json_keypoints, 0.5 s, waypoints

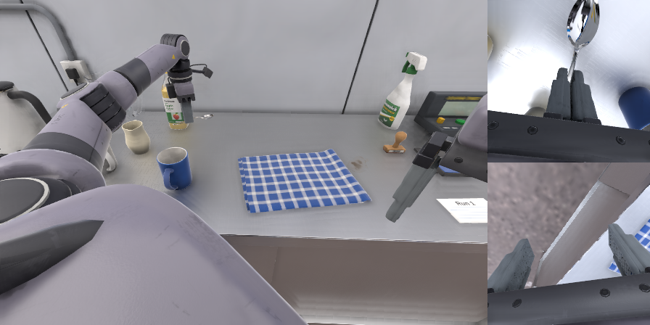R 342 5 241, 0 0 -100, 0 100 0, 94. L 415 653 110, 0 0 -100, -32 -95 0, 6. Head 47 38. Camera 118 63 417, 54 58 -61, 73 -68 0
{"right": {"points": [341.9, 5.3, 361.2, 341.8, -51.7, 241.2, 341.8, 62.3, 241.2]}, "left": {"points": [414.7, 653.3, 229.8, 410.8, 640.9, 109.7, 419.3, 665.7, 109.8]}, "head": [0.822, 0.660]}

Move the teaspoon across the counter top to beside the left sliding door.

{"right": {"points": [341.4, 5.3, 361.4, 341.4, -51.7, 241.4, 341.4, 62.3, 241.4]}, "left": {"points": [249.5, 623.7, 303.2, 244.6, 614.5, 183.2, 254.1, 632.1, 183.2]}}
